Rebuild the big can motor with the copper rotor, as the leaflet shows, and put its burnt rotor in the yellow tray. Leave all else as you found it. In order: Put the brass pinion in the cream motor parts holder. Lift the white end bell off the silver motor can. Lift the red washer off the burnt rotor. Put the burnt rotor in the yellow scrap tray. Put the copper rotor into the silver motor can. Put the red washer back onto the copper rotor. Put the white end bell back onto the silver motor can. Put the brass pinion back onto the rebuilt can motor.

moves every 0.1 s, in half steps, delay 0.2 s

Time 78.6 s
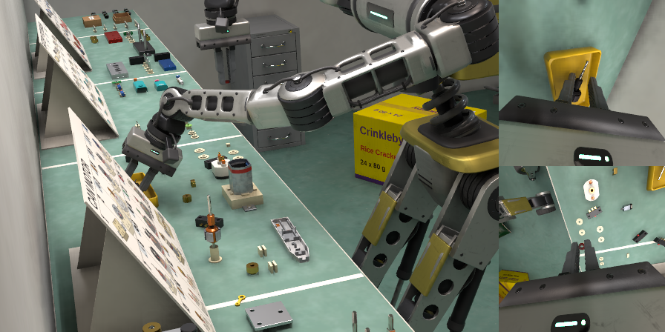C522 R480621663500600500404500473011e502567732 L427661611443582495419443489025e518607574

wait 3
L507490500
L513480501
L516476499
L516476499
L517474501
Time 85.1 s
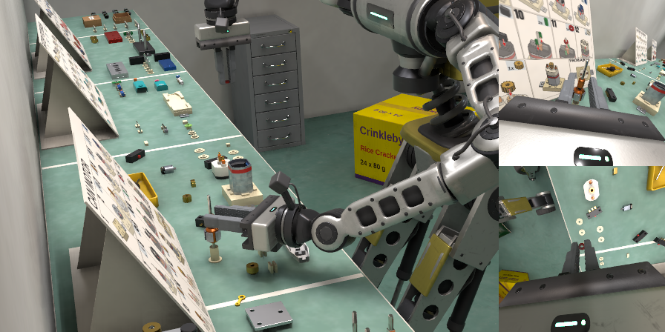C522 R480621663500600500404500473011e502567732 L473644546411503545545500590026e584607506

L496502501
L496500501
L498500501
hold
hold
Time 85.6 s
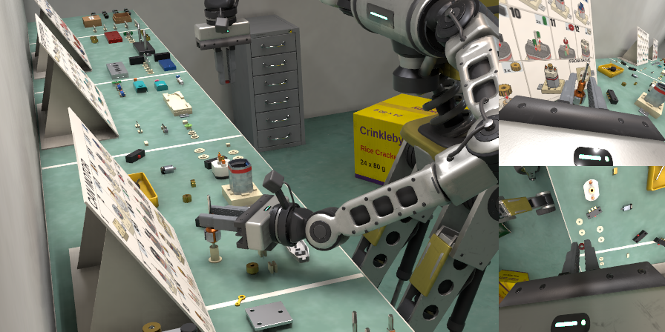C522 R480621663500600500404500473011e502567732 L471645547411504544544500590023e582608507

hold
L500500500500500500497
L501500502
L501502502500500500495
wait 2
L500500500500500500482
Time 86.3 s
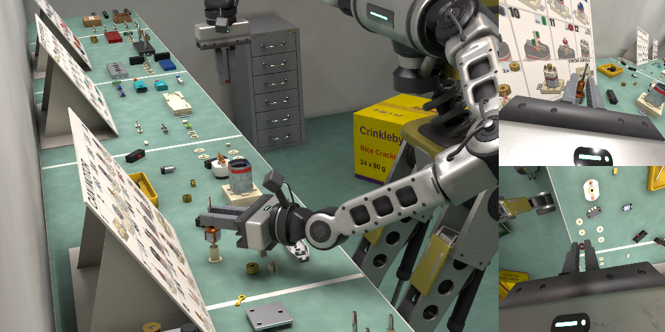C522 R480621663500600500404500473011e502567732 L471645547410504544544500590018e582608507

hold
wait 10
L500496500
L501490502
L501480502
L499474503
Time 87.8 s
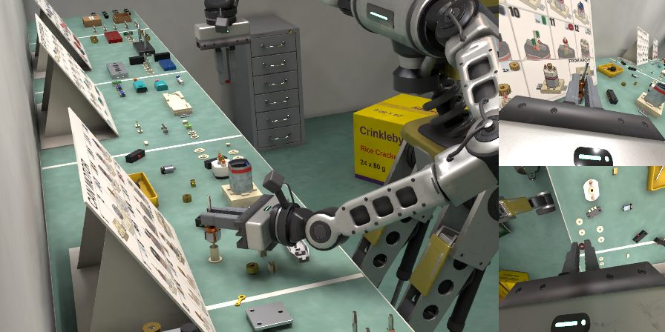C522 R480621663500600500404500473011e502567732 L472645547410504544544500590012e582608507

L501466502
L500456500
L500448500
L501444502
L503440515
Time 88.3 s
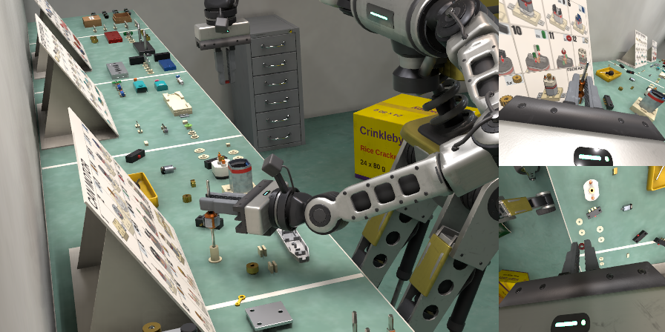C522 R480621663500600500404500473011e502567732 L472637547411504544544500590012e584604506

L507442529
L509450547501500502500
L512466562
L511482560
L510494548
